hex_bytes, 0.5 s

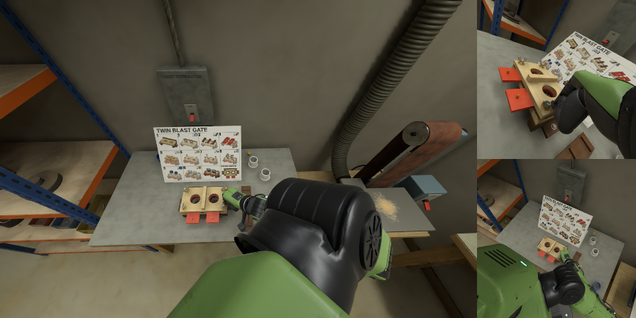R -52 687 291, -25 96 12, -66 -27 70, 0, tips 21 44 80, 16 53 126, 6 43 75, -10 40 66. Base. Head -49 52. Camera 778, 0 78 62, 100 0 0

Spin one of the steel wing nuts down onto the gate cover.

8397BF7F380D80A7FAFFF8008008008197967F1800800800800800800800800800800800
